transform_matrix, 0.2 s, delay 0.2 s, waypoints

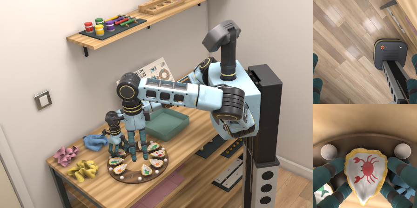R 594 -224 36, 0 -1 -100, -56 -83 0, 49, tips 19 -31 130, 19 34 131, -19 26 131, -19 -24 130. L 452 358 524, 0 0 -100, 0 -100 0, 112, tips 19 66 131, 19 -66 131, -19 -66 131, -19 66 131. Base. Camera 402 1283 1242, -2 -85 -53, -99 9 -10
right matrix: 0.827 -0.563 0.003 0.594 -0.563 -0.827 -0.007 -0.224 0.006 0.004 -1.000 0.036; gripper: 0.049; thumb: 0.019 -0.031 0.130; index: 0.019 0.034 0.131; middle: -0.019 0.026 0.131; ring: -0.019 -0.024 0.130
left matrix: 1.000 0.000 -0.002 0.452 0.000 -1.000 -0.002 0.358 -0.002 0.002 -1.000 0.524; gripper: 0.112; thumb: 0.019 0.066 0.131; index: 0.019 -0.066 0.131; middle: -0.019 -0.066 0.131; ring: -0.019 0.066 0.131
base: 0.000 0.000 0.000

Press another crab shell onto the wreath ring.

right matrix: 0.824 -0.566 -0.002 0.593 -0.566 -0.824 -0.004 -0.234 0.001 0.005 -1.000 0.076; gripper: 0.058; thumb: 0.019 -0.037 0.131; index: 0.019 0.037 0.131; middle: -0.019 0.038 0.131; ring: -0.019 -0.035 0.131
left matrix: 1.000 0.000 -0.001 0.452 0.000 -1.000 -0.001 0.357 -0.001 0.001 -1.000 0.523
